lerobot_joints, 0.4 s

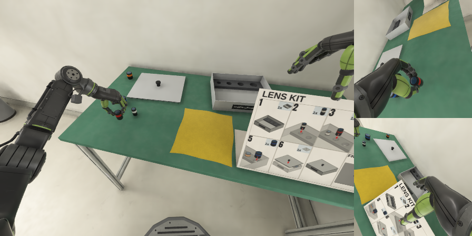R joints 92 77 -46 112 -85 96 -159, 397 -349 337, 1 1 -100, 97 25 1, 96, tips 15 -12 123, 21 106 124, 4 106 125, -13 107 122, -28 104 102. L joints 57 36 -32 67 80 -88 -56, 574 259 72, 0 1 -100, -34 94 1, 23, tips 15 -27 124, 24 -65 125, 6 -65 125, -10 -40 62, -21 -39 56. Torso joints 381. Base. Camera 102 -3 529, 68 -2 -73, -3 -100 0
{"right_j1.pos": 91.5, "right_j2.pos": 77.5, "right_j3.pos": -46.4, "right_j4.pos": 112.1, "right_j5.pos": -85.5, "right_j6.pos": 96.0, "right_j7.pos": -158.7, "right_grip.pos": 100, "right_thumb_x.pos": 15.0, "right_thumb_y.pos": -12.0, "right_thumb_z.pos": 123.1, "right_index_x.pos": 21.1, "right_index_y.pos": 105.7, "right_index_z.pos": 124.2, "right_middle_x.pos": 4.0, "right_middle_y.pos": 106.2, "right_middle_z.pos": 125.3, "right_ring_x.pos": -12.5, "right_ring_y.pos": 106.7, "right_ring_z.pos": 121.6, "right_little_x.pos": -28.1, "right_little_y.pos": 104.4, "right_little_z.pos": 102.2, "left_j1.pos": 56.7, "left_j2.pos": 35.7, "left_j3.pos": -32.2, "left_j4.pos": 66.7, "left_j5.pos": 80.2, "left_j6.pos": -88.1, "left_j7.pos": -55.7, "left_grip.pos": 24, "left_thumb_x.pos": 15.5, "left_thumb_y.pos": -27.3, "left_thumb_z.pos": 123.8, "left_index_x.pos": 23.8, "left_index_y.pos": -65.4, "left_index_z.pos": 125.3, "left_middle_x.pos": 6.2, "left_middle_y.pos": -65.2, "left_middle_z.pos": 124.8, "left_ring_x.pos": -9.8, "left_ring_y.pos": -40.0, "left_ring_z.pos": 62.2, "left_little_x.pos": -21.0, "left_little_y.pos": -39.0, "left_little_z.pos": 56.4, "t1.pos": 380.9, "forward.pos": 0.0, "left.pos": 0.0, "turn_left.pos": 0.0}

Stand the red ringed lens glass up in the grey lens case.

{"right_j1.pos": 91.5, "right_j2.pos": 77.5, "right_j3.pos": -46.4, "right_j4.pos": 112.1, "right_j5.pos": -85.5, "right_j6.pos": 96.0, "right_j7.pos": -158.8, "right_grip.pos": 100, "right_thumb_x.pos": 14.9, "right_thumb_y.pos": -11.9, "right_thumb_z.pos": 123.1, "right_index_x.pos": 21.1, "right_index_y.pos": 105.6, "right_index_z.pos": 124.2, "right_middle_x.pos": 3.9, "right_middle_y.pos": 106.2, "right_middle_z.pos": 125.3, "right_ring_x.pos": -12.6, "right_ring_y.pos": 106.7, "right_ring_z.pos": 121.6, "right_little_x.pos": -28.2, "right_little_y.pos": 104.3, "right_little_z.pos": 102.2, "left_j1.pos": 65.0, "left_j2.pos": 28.7, "left_j3.pos": -34.6, "left_j4.pos": 65.5, "left_j5.pos": 74.6, "left_j6.pos": -88.2, "left_j7.pos": -42.0, "left_grip.pos": 8, "left_thumb_x.pos": 16.4, "left_thumb_y.pos": -46.8, "left_thumb_z.pos": 118.2, "left_index_x.pos": 22.1, "left_index_y.pos": -54.7, "left_index_z.pos": 122.4, "left_middle_x.pos": 6.1, "left_middle_y.pos": -56.0, "left_middle_z.pos": 121.9, "left_ring_x.pos": -9.7, "left_ring_y.pos": -40.0, "left_ring_z.pos": 58.2, "left_little_x.pos": -20.7, "left_little_y.pos": -39.6, "left_little_z.pos": 53.3, "t1.pos": 380.9, "forward.pos": 0.0, "left.pos": 0.0, "turn_left.pos": 0.0}
